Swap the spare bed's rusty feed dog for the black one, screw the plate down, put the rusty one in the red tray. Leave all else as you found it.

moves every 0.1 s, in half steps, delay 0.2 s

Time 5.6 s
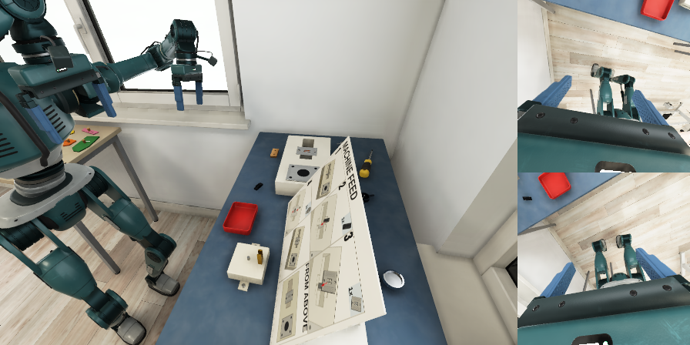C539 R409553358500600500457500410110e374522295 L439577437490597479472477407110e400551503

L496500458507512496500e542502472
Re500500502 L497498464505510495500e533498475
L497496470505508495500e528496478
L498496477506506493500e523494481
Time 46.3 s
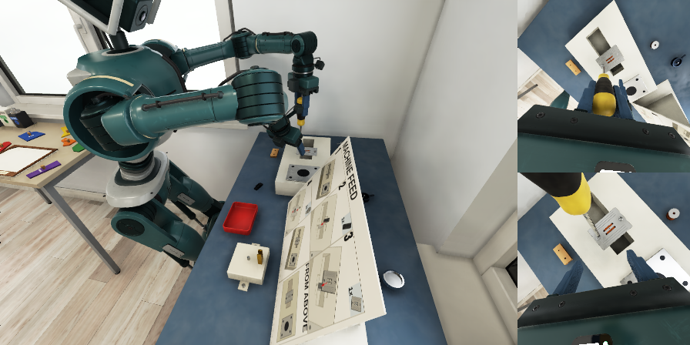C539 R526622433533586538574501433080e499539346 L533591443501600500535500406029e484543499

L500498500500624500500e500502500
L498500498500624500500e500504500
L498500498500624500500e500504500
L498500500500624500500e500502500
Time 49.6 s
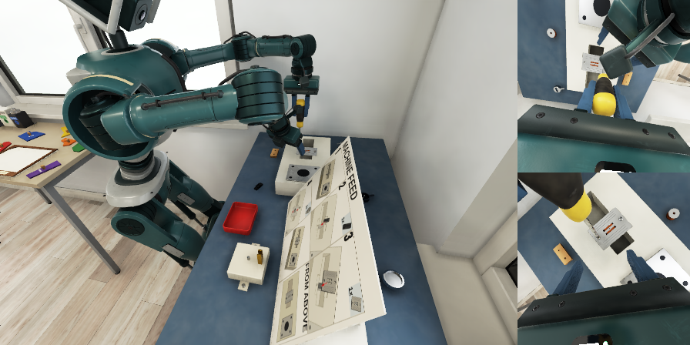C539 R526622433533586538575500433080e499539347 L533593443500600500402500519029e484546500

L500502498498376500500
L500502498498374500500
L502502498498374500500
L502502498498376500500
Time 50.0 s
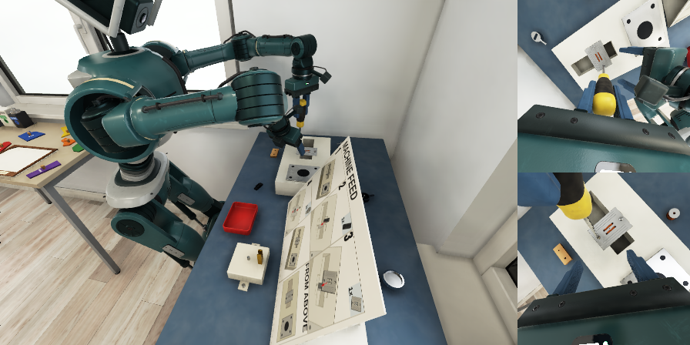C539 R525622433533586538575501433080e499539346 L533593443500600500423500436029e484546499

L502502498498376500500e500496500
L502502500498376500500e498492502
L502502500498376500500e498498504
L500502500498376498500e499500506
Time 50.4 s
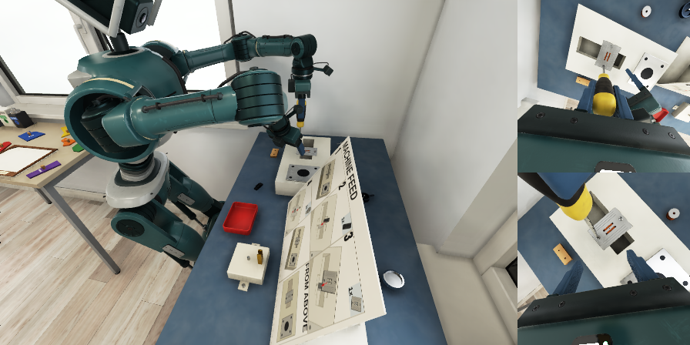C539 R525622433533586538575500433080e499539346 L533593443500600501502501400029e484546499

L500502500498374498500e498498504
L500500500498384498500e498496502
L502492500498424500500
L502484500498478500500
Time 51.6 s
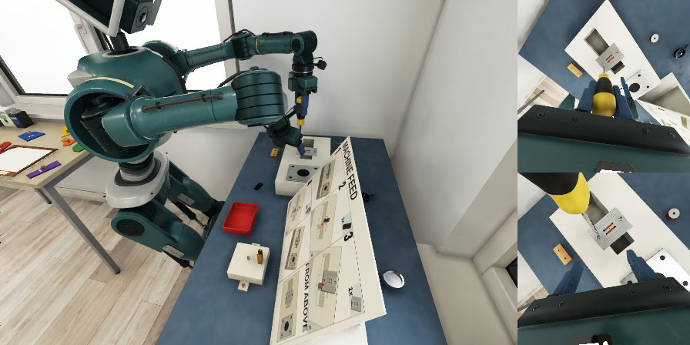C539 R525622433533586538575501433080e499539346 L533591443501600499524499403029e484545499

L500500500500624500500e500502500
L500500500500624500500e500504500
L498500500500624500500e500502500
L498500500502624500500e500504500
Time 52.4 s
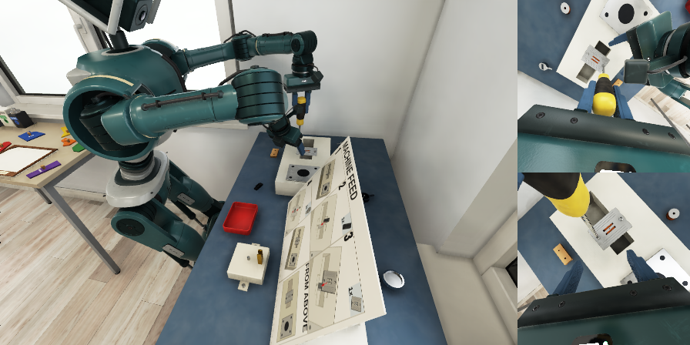C539 R526622433533586538575501433080e499539347 L533591442500600500400500495029e484545499

L500500502500624500500e498502502
L500498502500624500500e500502500
L500498502500626500500e500500500
L500500502500626500500e500502502
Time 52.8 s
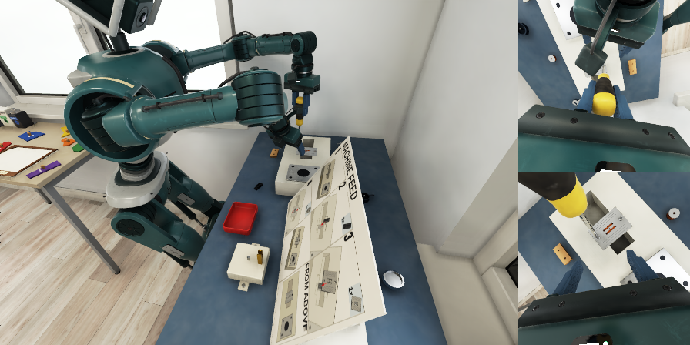C539 R525622433533586538575501433080e499539346 L532591443499600500433500575029e484546499

L500500502500624500500e500502502
L502500500500616500500e498500502
L502500500500574500500
L502498500500530500500
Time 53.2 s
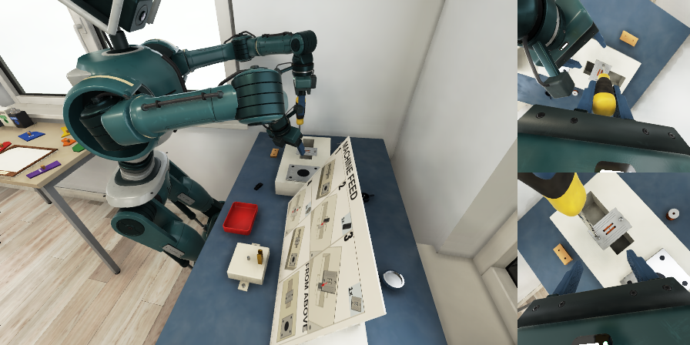C539 R526622433533586538574500433080e499539347 L532591443499600501516499599029e484546499

hold
L498500500
hold
L500502500
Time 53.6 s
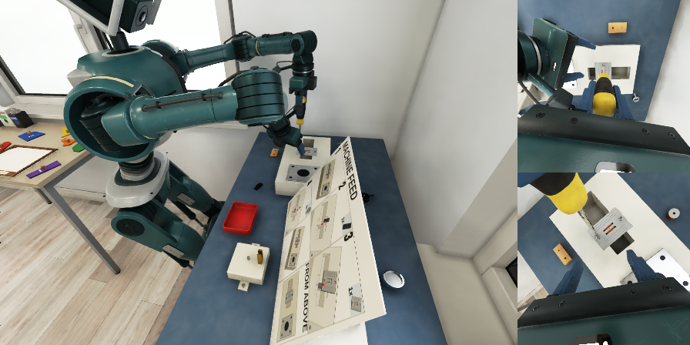C539 R525622433533586538575501433080e499539346 L532591443500600501548499588029e484546499

L500512500
L498520498500492500500
L498516498500452500500
L498508498500406500500
L498506500500382500500e500500500
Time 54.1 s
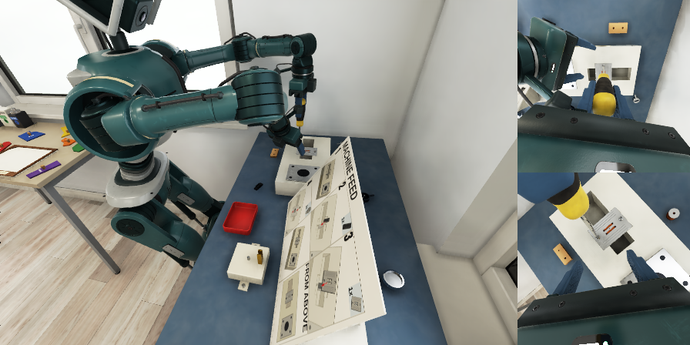C539 R525622433533586538575501433080e499539346 L532593443500600501546499589029e484547499

L498506498498376500500e500500502
L498506500498374500500
L500506498498374502500e500500500
L500506498498374502500e500502498
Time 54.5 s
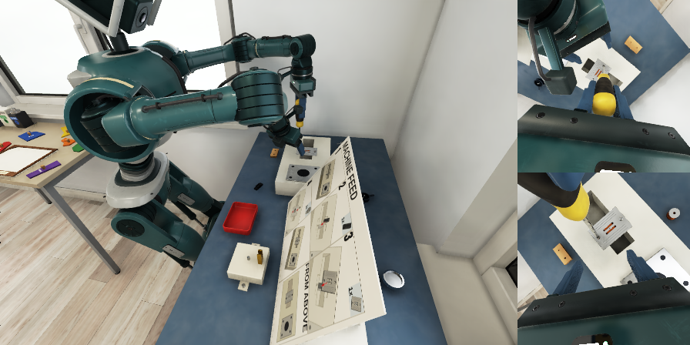C539 R525622433533586538575501433080e499539346 L532593443500600500474500596029e484548500

L500506498500374502500e500500498
L498506498500376502500
L500506498498374502500
L500506498498374502500e500500500
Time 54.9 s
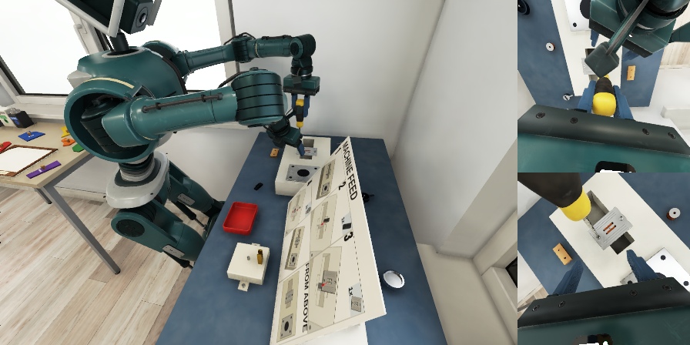C539 R525622433533586538575501433080e499539346 L532593443500600500408500540029e484547500

L500506498498374502500e500496500
L500506498498376502500e500498500
L500504498498376500500e500502500
L500506498498374500500e500502500
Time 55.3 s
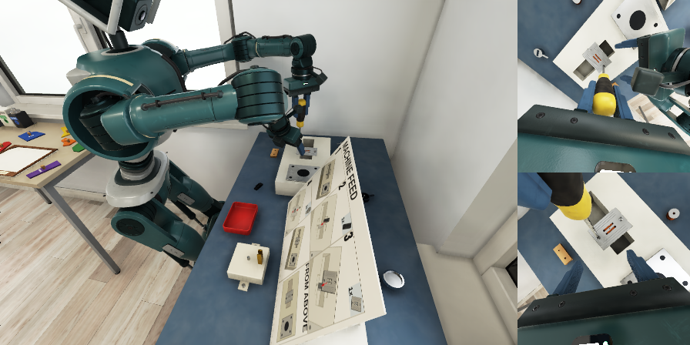C539 R525622433533586538575500433080e499539347 L533593443501600500411501454029e484546499

L500506498498374500500e500502500
L502506498498376500500e500502500
L502506498498376500500e500502500
L502506500496374500500e500500502
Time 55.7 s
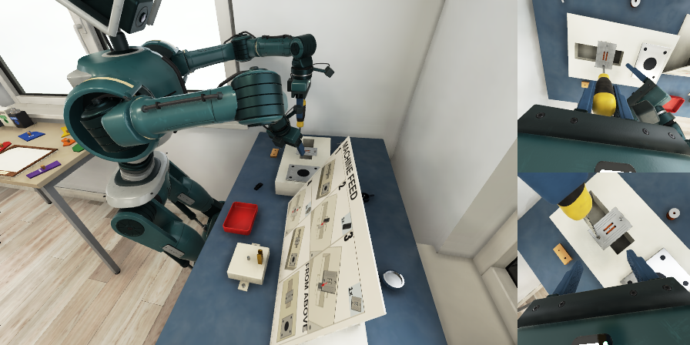C539 R525622433533586538575500433080e499539346 L533593443501600501480501402029e484546499

L500506500498374500500
L500506500498374500500
L500504500498382500500
L500494500498424500500
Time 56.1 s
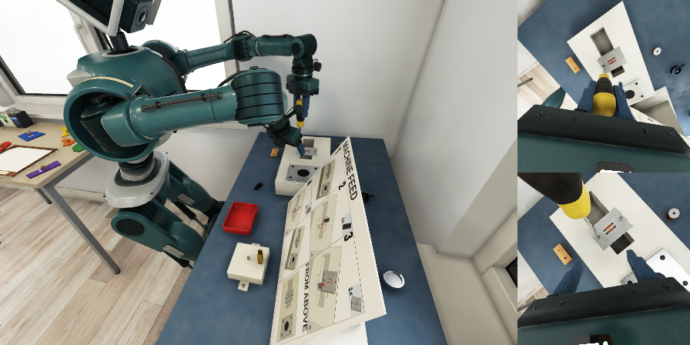C539 R525622433533586538575500433080e499539346 L533593443500600501563500422029e484546499

L500486498498478500500
L500486498498544498500e500488500
L500492498500594500500e500492498
L500498500500618500500e500498500
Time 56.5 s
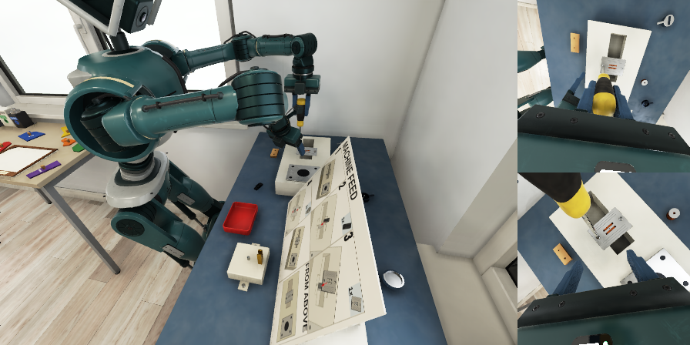C539 R526622433533586538575501433080e499539346 L533592443500600500594500466029e484546499

L500500498500624500500e502502498
L500500500500624500500e500504500
L498500498500624500500e500504500
L498498498500624500500e500502500
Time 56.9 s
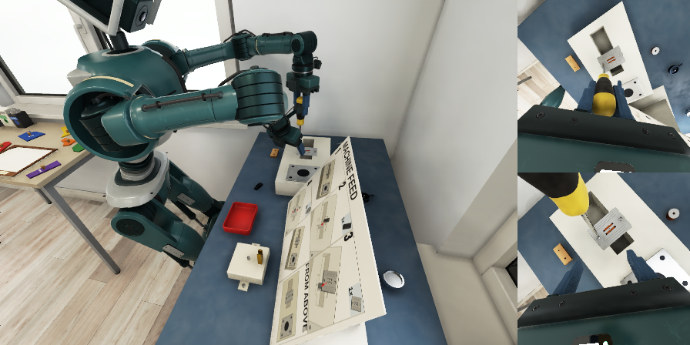C539 R526622433533586538574501433080e499539346 L533591443500600500545500411029e484545499

L498498500500624500500e500502500
L500500500500624500500e500502500
L500500500500624500500e500502500
L498500500500624500500e500502500
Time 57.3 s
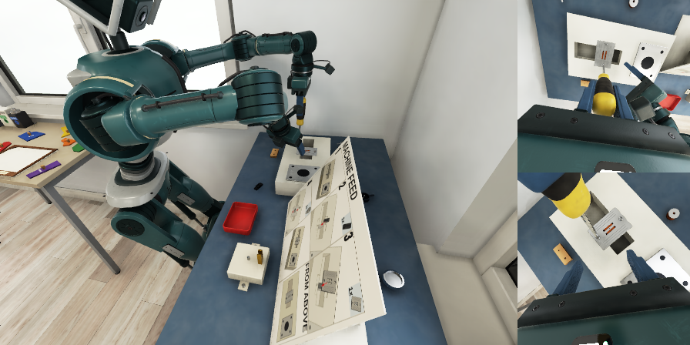C539 R525622433533586538575501433080e499539346 L533591443500600499459499409029e484546499

L498502500500624500500e498502502
L498500502500624500500e500502500
L500498502500624498500e500504502
L500498502500624498500e500502502
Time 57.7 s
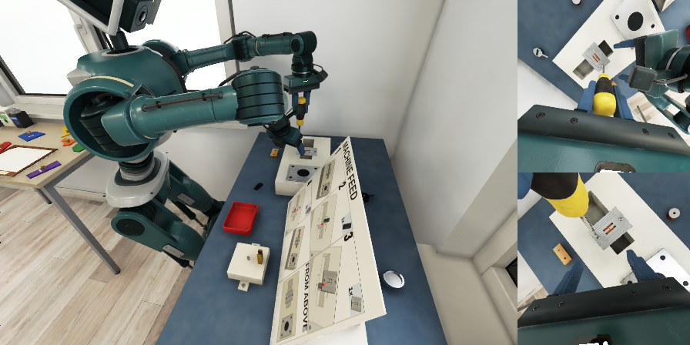C539 R525622433533586538575501433080e499539347 L532591442499600499404499474029e484546499

L500500500500624500500e500498500
L500502502502624500500
L500498502500626500500
L500500502500626500500
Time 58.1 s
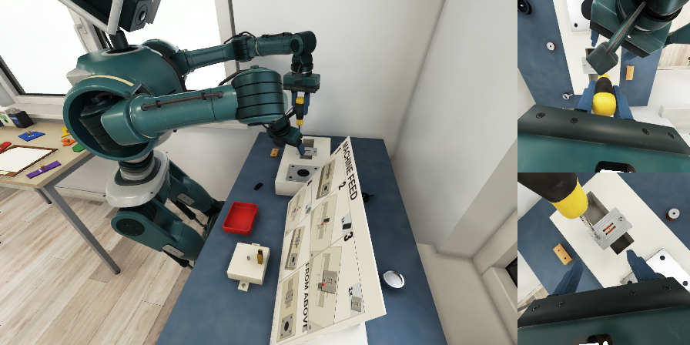C539 R525622433533586538574501433080e499539347 L532591443500600500418500558029e484547499

L500500502500624500500e500498500
L500500500500624500500e500496500
L502498500500616500500e500500500
L502498500500576500500
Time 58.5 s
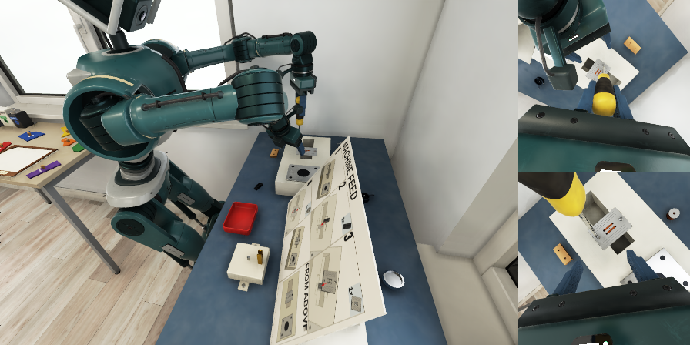C539 R525622433533586538575501433080e499539347 L532591443500600500494500600029e484547499

hold
hold
L498500500500500500500
hold
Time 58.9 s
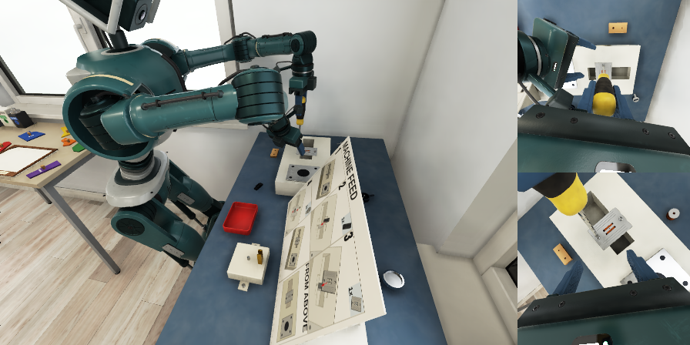C539 R526622433533586538575501433080e499539347 L532591443500600501548499588029e484547499

hold
L500510500
L500518500500492500500
L500516500500452500500
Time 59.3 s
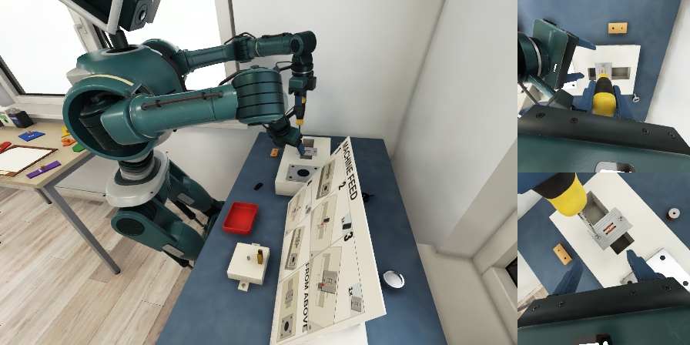C539 R525622433533586538575501433080e499539347 L532591443500600501548499588029e484547499

L498506498500406500500e498500502
L498506498500380500500e500498500
L498506498500376500500
L500506498498376502500
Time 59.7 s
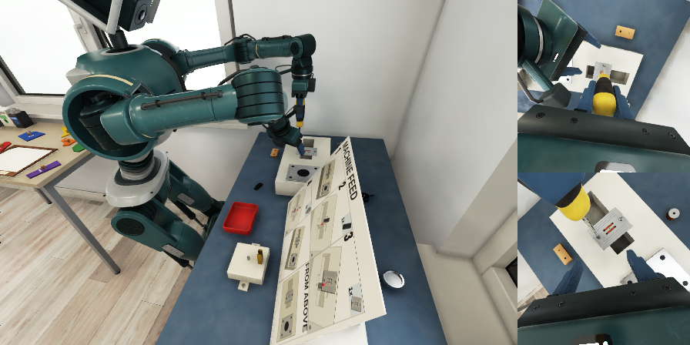C539 R525622433533586538575500433080e499539347 L532593443500600501517499599029e484548500

L500506498498374502500e500502500
L500506498498374502500e500500500
L498506496500376500500e500498498
Re498500502 L500506498498376502500e500502500
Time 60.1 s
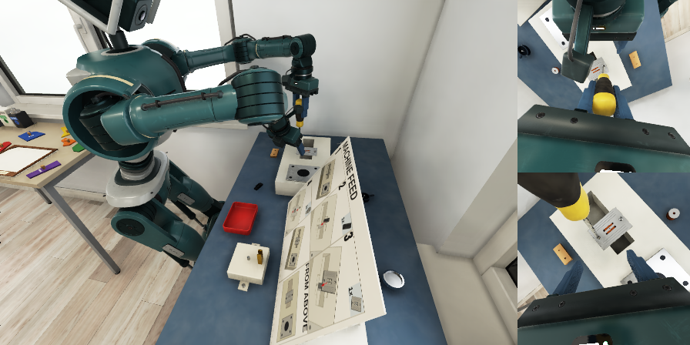C539 R525622433533586538575500433080e499539347 L532593443500600500434500575029e484548499

L500506498498374502500e500502500
L500506498498374502500
L500506498498374500500
L500506498498374502500e500502500
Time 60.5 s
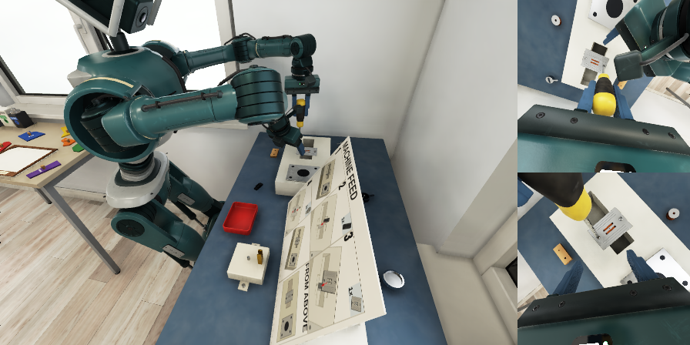C539 R526622433534586538575500433080e499538347 L533593443500600500400500497029e484547499

L502506498498374502500
L500506498498374500500
L500506498498376500500e500502500
L500506498498376500500e498498502
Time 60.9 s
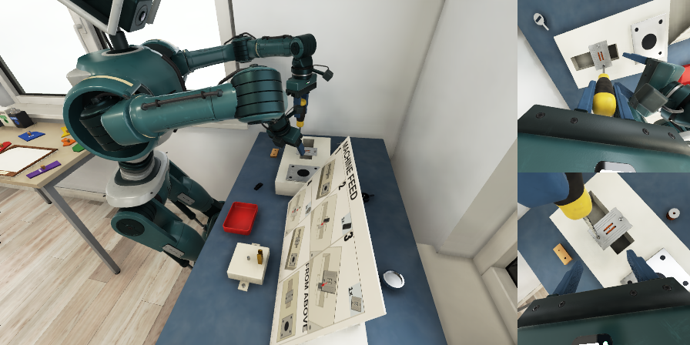C539 R525622433533586538575500433080e499538347 L533593443501600500440501420029e484547499

L502506498498374500500
L500506498498374500500
L500506500496374500500
L500506500496374500500e498498504
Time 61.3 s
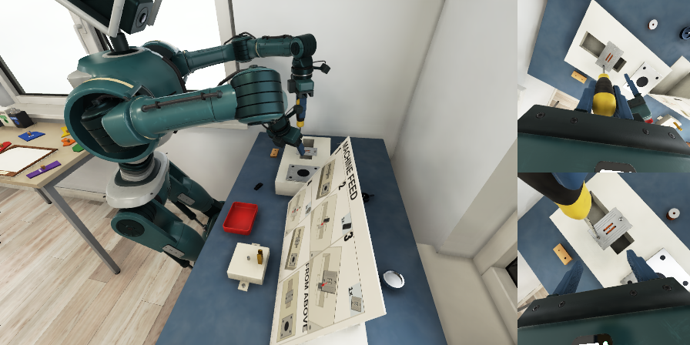C539 R525622433533586538575500433080e499539347 L533593443501600501523501403029e484547499

L500504500498382500500
L500496498498424500500
L500488498498478500500
L500486498498544500500
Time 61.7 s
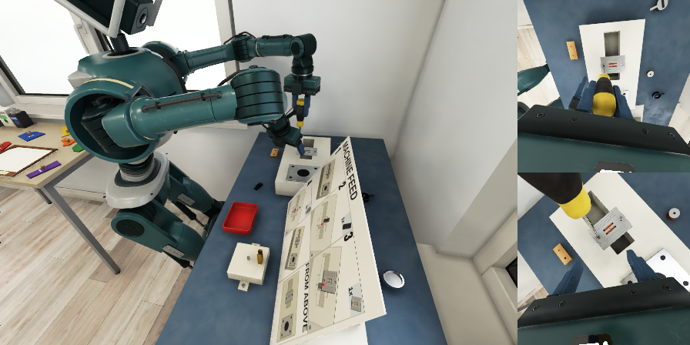C539 R525622433533586538575500433080e498539347 L532593443500600501590500456029e484547499

L500490498500594500500
L500498498500618500500e502498498
L500500498500622500500e500498500
L500500498500624500500
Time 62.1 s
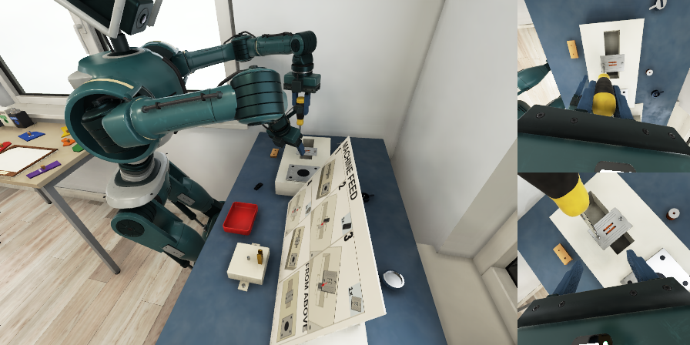C539 R525622433533586538575501433080e498539347 L532591443500600500579500438029e484546499

L500502500500624500500
L500498500500624500500e500500500
L500500500500624500500e500496500
L498498500500624500500e500496500
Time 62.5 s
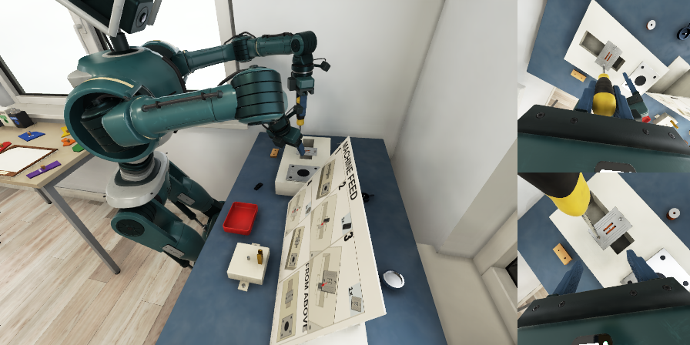C539 R525622433533586538575501433080e499539347 L533591443500600500503500400029e484547499

L498500498500624500500e500502500
L498500500500626500500e500502500
L498500500500624500500
L498500500500624500500
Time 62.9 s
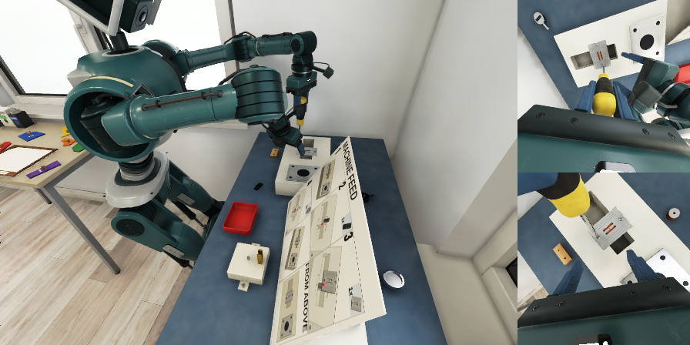C539 R525622433533586538575501433080e499539347 L533591442500600499424499435029e484547499

L500498500500624500500
L500498502500624498500e500494500
L500500502500624498500
L500500502500624500500
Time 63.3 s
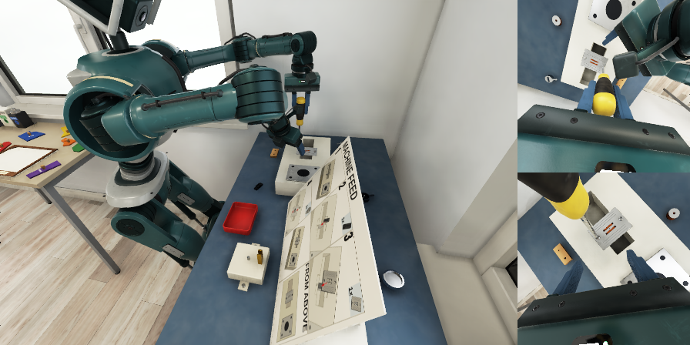C539 R525622433533586538575501433080e499538347 L532591442499600500402499517029e484548499

L500500502500626500500
L500500502500626500500e500498502
L500500502500624500500e500496502
L500500500500624500500e500496500
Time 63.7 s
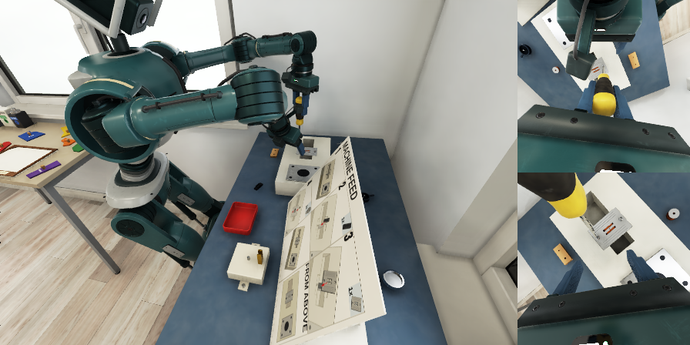C539 R525622433533586538574501433080e498539347 L532591442499600500452500588029e484548499

L500502500500616500500e500502500
L502498500500576500500
hold
L500500500
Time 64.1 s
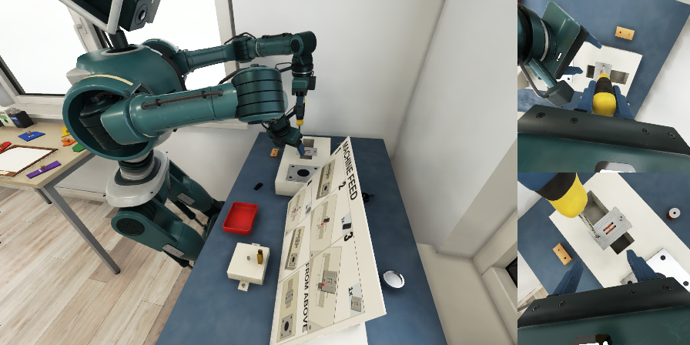C539 R525622433533586538575501433080e499538347 L532591443499600501536500593029e484547499

L500500500500500500500
hold
L500500500
L500510500
L500518502500492500500
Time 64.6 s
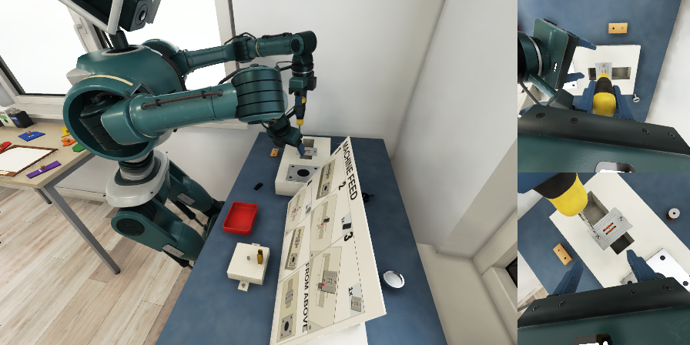C539 R525622433533586538575501433080e499538347 L532591443500600501548500588029e484547499

L500516502500454500500
L500508500500410500500
L500506500500386500500e500500500
L500506498500382500500e498498502
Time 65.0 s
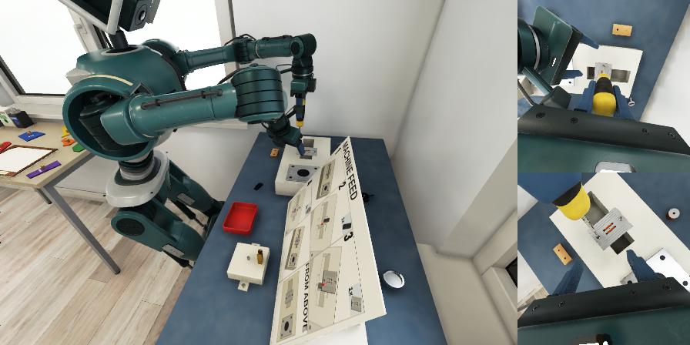C539 R525622433533586538575500433080e499538347 L532593443500600500528500596029e484549499

L498506498500380500500
L498506498500380500500
L500506498500380500500
L500506498498380502500e500500500
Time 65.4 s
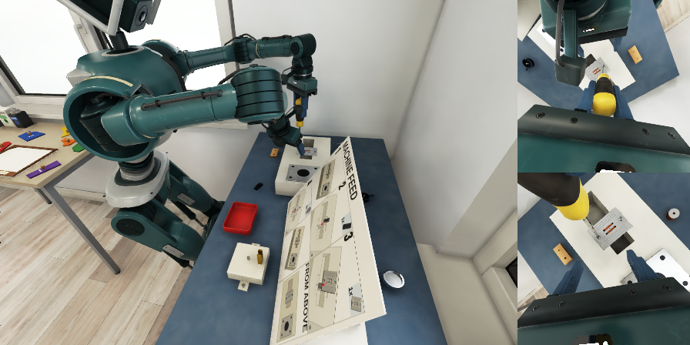C539 R525622433533586538575500433080e499538347 L532593443500600500447500585029e484548499

L500506498498380502500e500498500
L500506498498380500500
L500506498500380500500
L502506498498380502500e500504500
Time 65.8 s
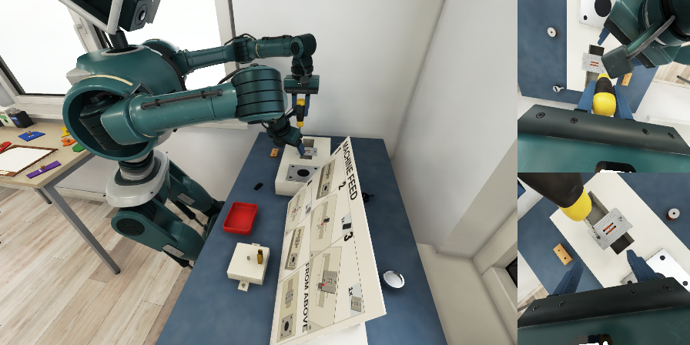C539 R525622433533586538575500433080e499538347 L533593443500600500401500517029e484548499

L502506500498380502500
L502506500498380500500e500500500
L500506498498380500500e498500502
L500506498498380500500e498500502
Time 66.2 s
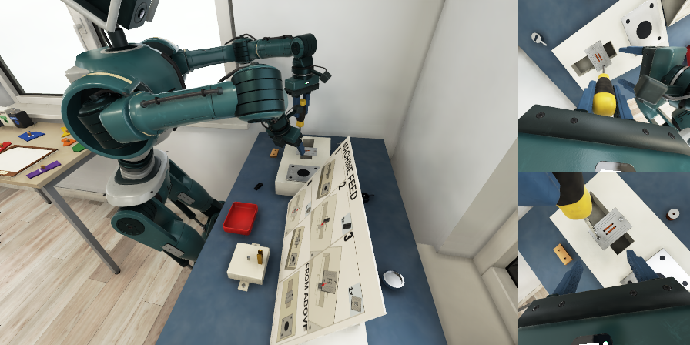C539 R525622433533586538575500433080e499538347 L533593443500600500422500437029e484548499

L500506498498380500500
L502506500498380500500
L502506500498380500500
L502506500498380500500
